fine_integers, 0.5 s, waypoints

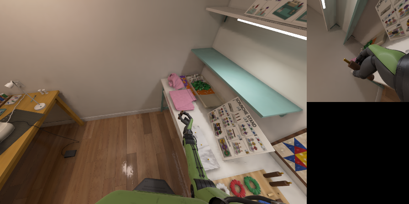R 614 -175 950, 80 59 0, 59 -80 0, 19, tips 15 29 125, 24 63 125, 7 64 126, -10 42 58. Base. Head 5 48. Camera 129 6 1615, 67 6 -74, 9 -100 0
61391,-17452,95027,-18560,-6123,-18577,1908,1506,2918,12452,2362,6279,12512,665,6371,12554,-1009,4216,5811,0,0,0,860,8373

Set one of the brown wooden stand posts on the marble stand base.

61387,-17338,95061,-18564,-6120,-18582,458,1579,3160,12349,2350,6136,12521,670,6182,12485,-1007,4082,6206,1,0,-1597,868,8401
